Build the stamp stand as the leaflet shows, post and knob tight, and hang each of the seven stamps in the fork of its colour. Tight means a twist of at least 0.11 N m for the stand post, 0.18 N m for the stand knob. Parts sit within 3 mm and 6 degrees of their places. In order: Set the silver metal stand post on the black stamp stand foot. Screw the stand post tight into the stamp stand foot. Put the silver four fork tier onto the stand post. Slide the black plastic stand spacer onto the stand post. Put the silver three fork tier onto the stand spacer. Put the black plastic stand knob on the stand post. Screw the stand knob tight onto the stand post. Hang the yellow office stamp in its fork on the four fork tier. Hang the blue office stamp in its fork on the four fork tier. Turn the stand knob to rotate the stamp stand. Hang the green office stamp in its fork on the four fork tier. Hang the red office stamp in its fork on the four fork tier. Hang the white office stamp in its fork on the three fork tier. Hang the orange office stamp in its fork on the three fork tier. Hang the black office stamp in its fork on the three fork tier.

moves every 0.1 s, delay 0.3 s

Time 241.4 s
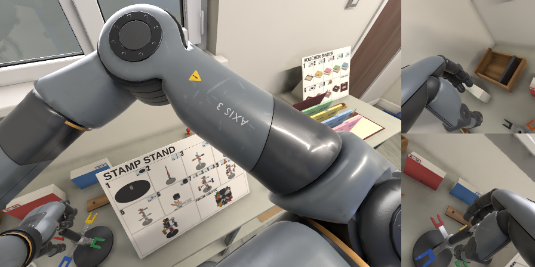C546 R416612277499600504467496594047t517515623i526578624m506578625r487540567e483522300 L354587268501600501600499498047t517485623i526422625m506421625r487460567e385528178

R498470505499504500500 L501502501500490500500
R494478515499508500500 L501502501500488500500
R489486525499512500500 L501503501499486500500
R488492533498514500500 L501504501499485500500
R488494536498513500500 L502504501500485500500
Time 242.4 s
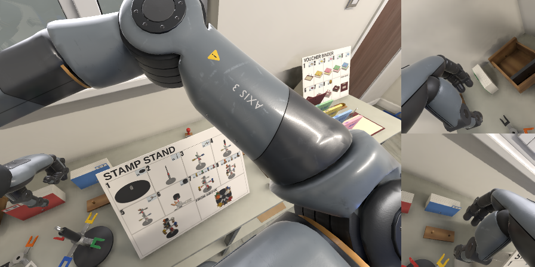C546 R410593297500600500495500600047t517515623i526578624m506578625r487540567e489518304 L355590268501600501592499539047t517485623i526422625m506421625r487460567e382522190

R514493544500510500500 L502505501499485500500
R517495542500510500500 L502505501500485500500
R519496539501510500500 L502505500500486500500
R522496535501509500500 L502506500500486500500
R524498531500508500500 L502506500500485500500
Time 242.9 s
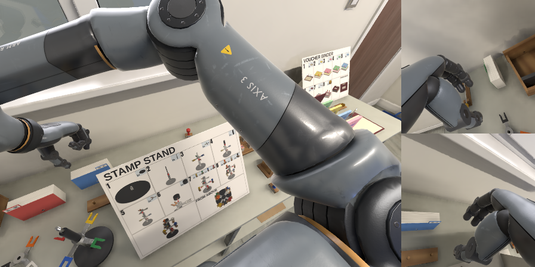C546 R415590320500600500514500599047t517515623i526578624m506578625r487540567e495518311 L356593268501600501577499564047t517485623i526422625m506421625r487460567e380519199

R526500528500506500500 L502505500500485500500
R527501528500505500500 L502506501500485500500
R529501527500504500500 L502506501500485500500
R530501527500504499500 L502506500500485500500
R531501527500504499500 L502507500500485500500e500501511
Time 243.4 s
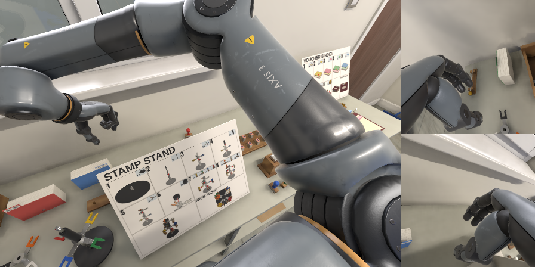C546 R428589338500600500528500596047t517515623i526578624m506578625r487540567e505517319 L357596268500600501556499583047t517485623i526422625m506421625r487460567e380519207

R532502527500504500500 L502507500500485500500
R533503527500504500500 L502507501500485500500
R533502527500503500500 L503508500500485500500
R533502526500503500500 L503508500500486500500
R533502525500504499500 L502507500500486499500
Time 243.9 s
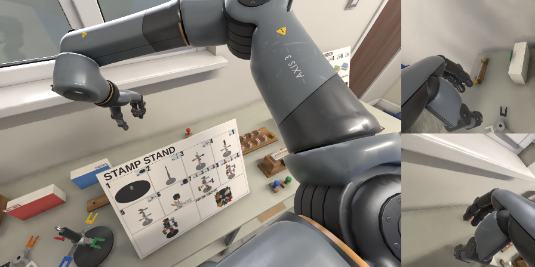C546 R445590353500600500536500593047t517515623i526578624m506578625r487540567e520516325 L358600269500600501529499596047t517485623i526422625m506421625r487460567e379520213

R533503525500504499500 L502508500500485500500
R533504524500503500500 L503509500500485500500
R534505523e526499500 L503509500500485500500
R534506523 L503509500500485500500
R534507522 L503510499500485500500
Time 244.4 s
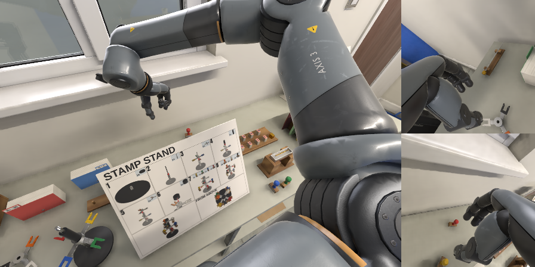C546 R463591367500600500542500591047t517515623i526578624m506578625r487540567e535517328 L359604269500600500501500600047t517485623i526422625m506421625r487460567e378523217

R535510523 L502510499501485500500e499503503
R535512522 L503511500501485500500
R535514521 L503511501500485500500
R534515520 L503512500500485500500
R533516519 L502512500500485500500
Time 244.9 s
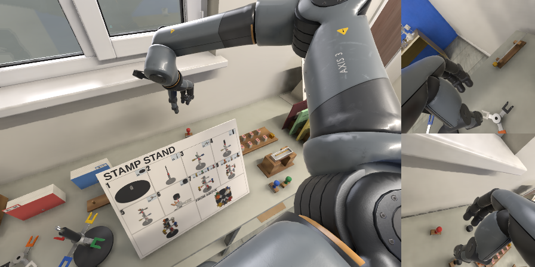C546 R482596380500600500542500591047t517515623i526578624m506578625r487540567e550518328 L361610268499600501472499596047t517485623i526422625m506421625r487460567e377526219

R532517519 L502512500500485500500
R532518519 L502512500501485500500
R530519518 L503513500501485500500
R528521517 L503514500500485500500
R528524517 L502515500500485500500
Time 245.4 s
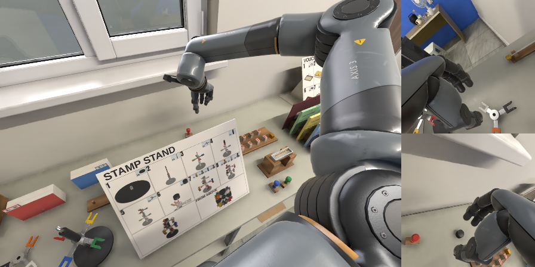C546 R501605391500600500542500591047t517515623i526578624m506578625r487540567e562522327 L362616269499600500446500584047t517485623i526422625m506421625r487460567e376530220

R528527518e505509501 L502517500500485500500
R526530516 L502518500501486500500
R521533513 L502519500501486500500
R515534510 L502521500500485500500
R510534507 L501523501500486500500
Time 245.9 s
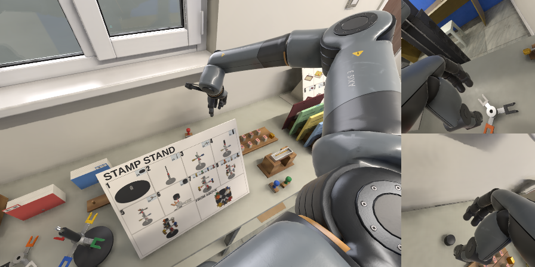C546 R517618400500600500542500591047t517515623i526578624m506578625r487540567e567528327 L364625269499600500424499565047t517485623i526422625m506421625r487460567e375535220

R506533504 L500523500501491499500
R503530502 L500522500
R502522501 L500517500
R501516500 L501512500
R500508500 L500507499e501500504
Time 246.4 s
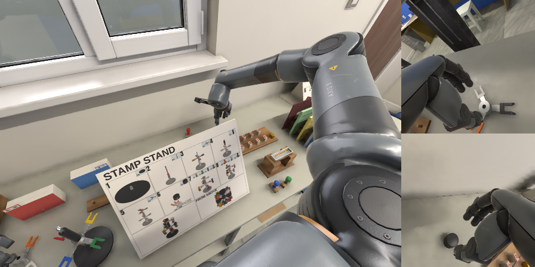C546 R523637404500600500542500591047t517515623i526578624m506578625r487540567e565536330 L364637269500600500411500546047t517485623i526422625m506421625r487460567e374541220

Re497499501 L500502499
hold
hold
hold
hold
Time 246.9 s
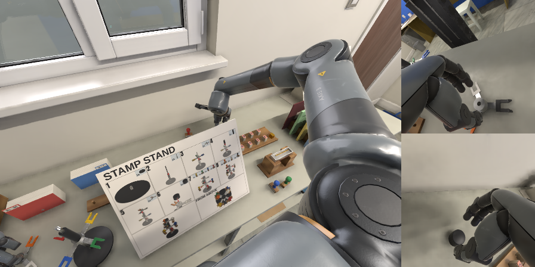C546 R523643405500600500542500591047t517515623i526578624m506578625r487540567e562540332 L365642269500600500411500546047t517485623i526422625m506421625r487460567e374544222

R500501500t500502500i500499500m500498499 L500501500t500495501i500505500m500505500
R500502500t500511499i500495500m500494499r500500498 L500502500
R500504500t500503500i500499500m500498500r500499500 L500504500499500500500i500505500m500505500
R500505499t501512499i500494500m500494499r500500498 L501506500499500499500t500496499i500502500m500502499
R500506499t500496500i500501500m500501500r500500501 L501507500499500499500t500488497i500506499m500506498r500500498
R500507499499501500500 L501507500499500499500t499499500i500501500m500501500r500500501
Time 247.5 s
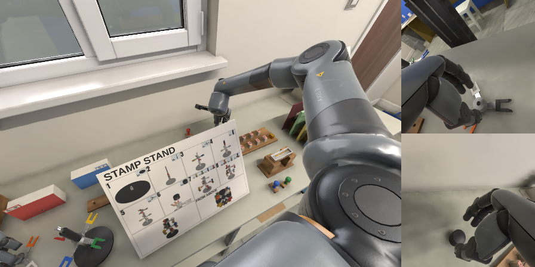C546 R523644405500600500542500591039t517520623i526576625m506575624r487540566e562540332 L365643269500600500411500546039t517481624i526426625m506426625r487460567e374544223

R500506499t499493501i500502500m500503501 L501507500i500499500r500500501
R500505500 L501506499499500499500r500500501
R501504500 L500505499t500502500
L500503500
R500501499 L501501500
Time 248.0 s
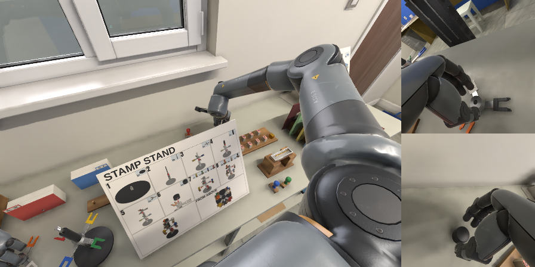C546 R523647404500600499543501590041t517518623i526576625m506575624r487540566e561542333 L365647269502600498411502546033t516478624i526428624m506428624r487460567e374547225

hold
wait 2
R499501500 L500501500
R499502500 L500503500500501499500
R498503500 L500504500
R498504500 L499504500
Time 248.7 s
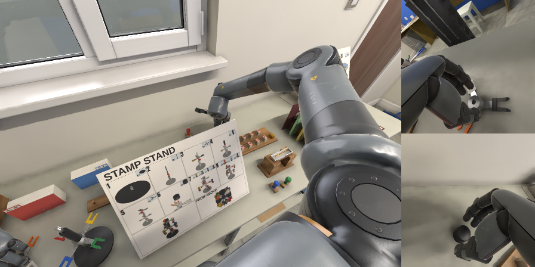C546 R523648404500600499543501590042t517517624i526576625m506576625r487540567e560543333 L365648269502600498411503546035t516479623i526427625m506428625r487460567e375548226

R498504500 L499504500
R499504500501500500500 L500504500
R498504501 L500504500501500500500
R498504500 L500504500
R498503500 L500503499
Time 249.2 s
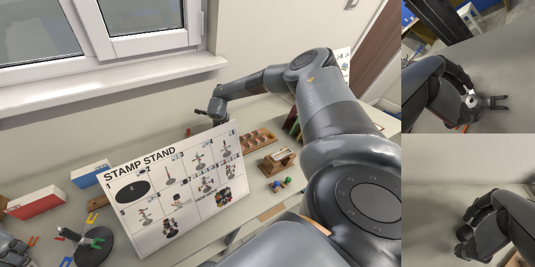C546 R522650404500600499543501590042t517517624i526576625m506576625r487540567e559544333 L365650269503600497412504547035t516479623i526427625m506428625r487460567e375550227

hold
hold
L500500500
hold
R501499500 Lt500495500i500505500m500505500
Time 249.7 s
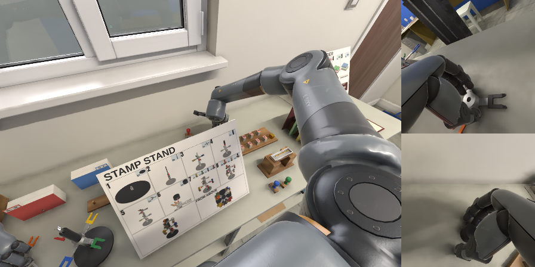C546 R522652404500600500543500590042t517517624i526576625m506576625r487540567e558545334 L365652269503600498412503547035t516479623i526427625m506428625r487460567e375551227

R502500500
R503500500 Lt500495500m500505500
R504500500 Lt500496500i500505500m500505500
R504500500 Lt500496500m500505500
R504501500501499500500 Lt500502500i500505500m500505500
Li500505500m500505500
R501500500500500500500 Lt501497499i500501499m500501499
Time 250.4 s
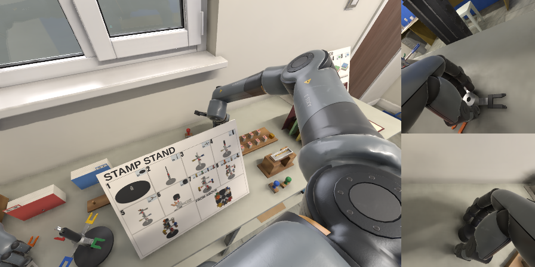C546 R523652405500600500543500590042t517517624i526576625m506576625r487540567e558545334 L365652269503600498412503547024t517474624i525433625m506434625r487460567e375551227

Lt501489498i500503499m500503498r500500498
Lt501483496i500504498m500504497r500500497
Lt501484496i499507498m500507497
Li499508498r500500497
Lr500500497
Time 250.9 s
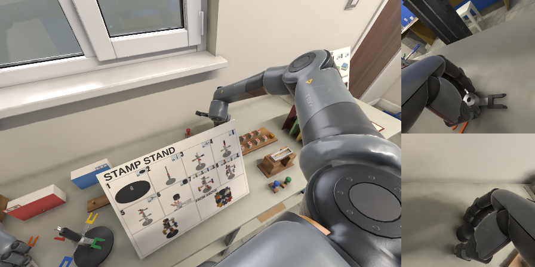C546 R524652405500600500543500590042t517517624i526576625m506576625r487540567e559545333 L365652269503600498412503547019t517473623i525436624m506438624r487460566e375551227

Rt500507500i500495500m500495500
Lr500500497
Ri500495500m500495500
Rt500505500i500495500m500495500
Rt500504500i500496500m500495500 Lr500499497
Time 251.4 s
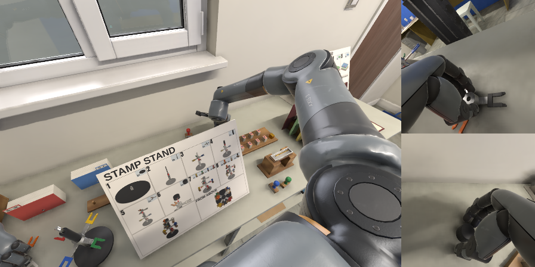C546 R524652405500600500543500590037t517520624i526574625m506573625r487540567e559545333 L365652269503600498412503547017t517471623i525437624m506438624r487460561e375551227

Rt500504500i500495500m500495500
Rt500504500i500495500m500495500
Rt500499500i500501500m500494500
Rt501506499i500498500m500498499 Lr500499499
Rt501512497i500496499m500496498r500500497
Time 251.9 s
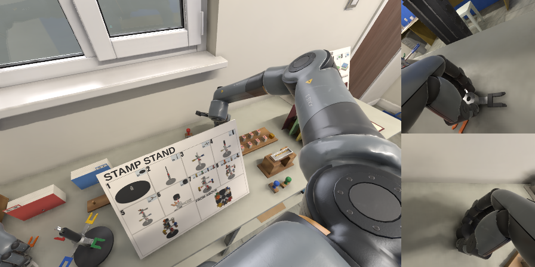C546 R524652405500600500543500590024t517526624i525567625m506566625r487540567e559545333 L365652269503600498412503547017t517471623i525437624m506438624r487459557e375551227

Rt501514497i500495499
Rt501509497r500500497 L500500500500500499500
Rt501510497r500500497
Ri500495498r500500497
Rm500495498r500500497
Rr500500497
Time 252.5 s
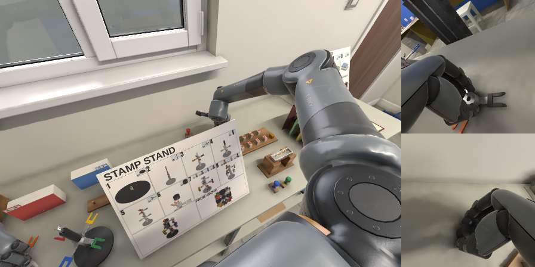C546 R524652405500600500543500590022t517528624i525567625m506565625r487540564e559545333 L365652269504600498412504547017t517471623i525437624m506438624r486458556e375551227

Rt501511498i500494499
Rr500501497
Rm500494498
Rt501512497
Rr500501499
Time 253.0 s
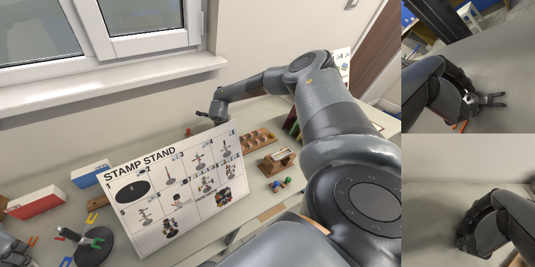C546 R524652405500600500543500590021t517528623i525567624m506565625r487540559e559545333 L365652269504600498412504547017t517471623i525437624m506438624r486458556e375551227

R500498500i499493498m500494497 L501498500
R500494500t501513496r500501499 L501495500
R501489500 L500490500
R501484499r500501500 L500485500500501500500
R500479499 L500481500500504500500
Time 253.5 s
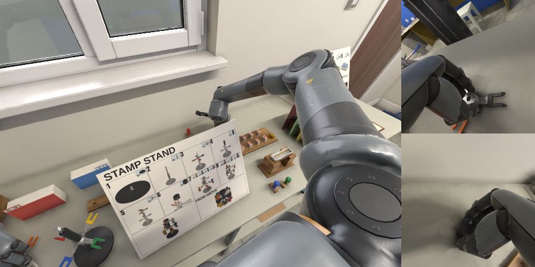C546 R524651405500600500543500590021t517528624i525567625m506565624r487542557e559545333 L365651269504600498412504547017t517471623i525437624m506438624r486458556e375551227

R499475499t502514496 L500478499500507500500e499491492
R498474498m500493497 L500476500500508500500
R498473498 L500477500500508500500
R497473498 L501477500500510500500
R496475498e504486495 L501478500499512500500
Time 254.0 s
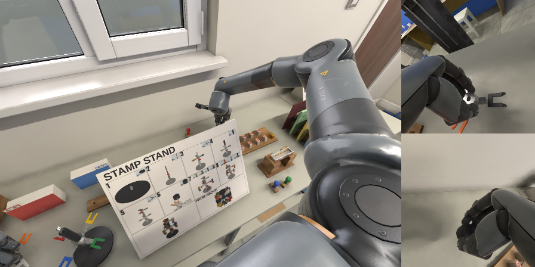C546 R524640404500600501543499590021t517528623i525567624m506565624r486543557e563539331 L365641268504600498416504553017t517471623i525437624m506438624r486458556e374546224

R494476496 L502479501499513500500
R492476494500499500500 L503479501500513500500
R489476493 L504479501500513500500
R486476491499499499500 L506478501499514500500
R484477490 L507479502499514500500
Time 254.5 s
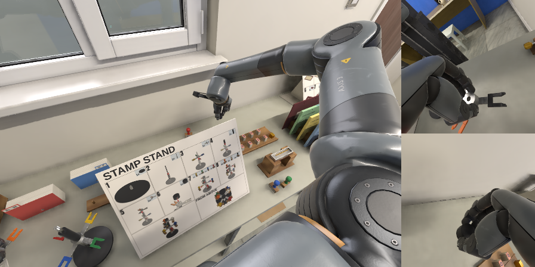C546 R521626402500600501542500591021t517528623i525567624m506565624r486543557e567531328 L366629269503600497429504570017t517471623i525437624m506438624r486458556e375539223

R483479489500499500500 L507481502500513500500
R483481489 L507482502500513500500m500506498r500499500
R483482489500499500500 L507482502500513500500
R483484488499499500500 L508483502499513500500
R483486489499499500500 L509483503499514500500
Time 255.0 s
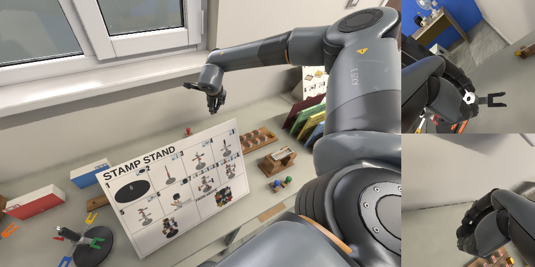C546 R513613397500600501541499591021t517528623i525567624m506565624r486543557e568526326 L369618269502600497449504586017t517471623i525437624m506438624r486458556e376533222

R482487489500498500500 L511482503500514500500
R482487489 L514482503500513500500e504487501
R482487488500499500500 L516482503499513500500
R481488487499498500500 L518482504500513500500
R481488488 L519483504500513500500
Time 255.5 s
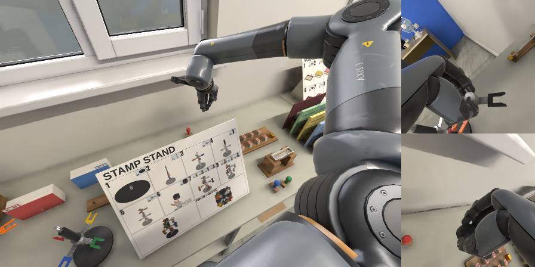C546 R503605391500600500538500592021t517528623i525567624m506565624r486543557e566523326 L374608271501600496474504596017t517471623i525437624m506438624r486457556e377528221

R481489488500498500500 L521483504500513500500e505488504
R480489487 L522485504499514500500
R479489487500499500500 L522487504499514500500
R478491486500498500500e485493501 L522490504500513499500
R477492486 L522493504500513499500
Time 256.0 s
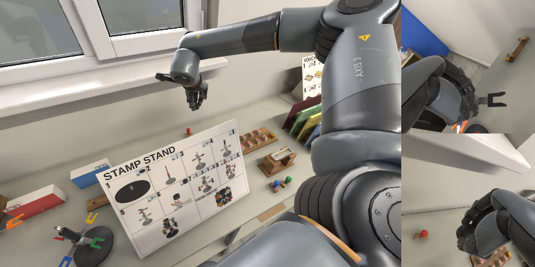C546 R493599385500600500536500593021t517528623i525567624m506565624r486543557e561521327 L384599273499600496499504600017t517471623i525437624m506438624r486457556e380522222

R477492486500499500500 L521496503500512500500
R477492486500498500500 L521499503500510500500
R476493486500498500500 L522500503500508500500
R476494485t501514496i499492498m500494498 L523500503500507500500
R477495486500499500500 L523500502500507499500
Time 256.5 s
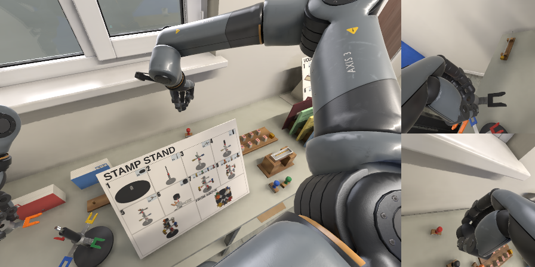C546 R480594377500600500533500594021t517528623i525567624m506565624r486543557e553517328 L396595275499600496523504597017t517471623i525437624m506438624r486457556e382518226

R479496487500498500500 L523501502500508499500
R484498489 L523502502500507500500
R489499493 L520502502500506500500
R494499496 L516502502500505500500e506496511
L512502501500504500500
